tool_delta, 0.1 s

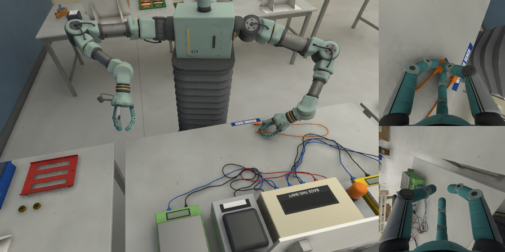R -315 710 630, -6 67 -74, 5 74 67, 27, tips 0 -21 146, 19 11 147, -18 11 147. L 356 916 769, -70 71 9, -70 -71 9, 10, tips 0 8 146, 15 -6 146, -14 -6 146. Base. Camera 934, -3 75 66, 100 4 0

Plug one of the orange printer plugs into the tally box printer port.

R500500500 L500514482500500500490t500488493i478511486m522511486 B500500500
